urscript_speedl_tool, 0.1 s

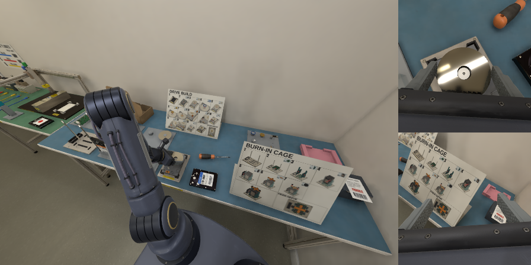R 555 394 5, -15 35 93, 90 -33 27, 110. L -145 676 453, 47 77 44, 68 0 -73, 92. Camera 736, 0 71 70, 100 0 0

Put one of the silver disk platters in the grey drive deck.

speedl(in_tool([0.000, 0.000, 0.000, 0.00, 0.00, 0.00]), a=5) # right
rq_move(0) # right
speedl(in_tool([0.000, 0.000, 0.000, 0.00, 0.00, 0.00]), a=5) # left
rq_move(63) # left
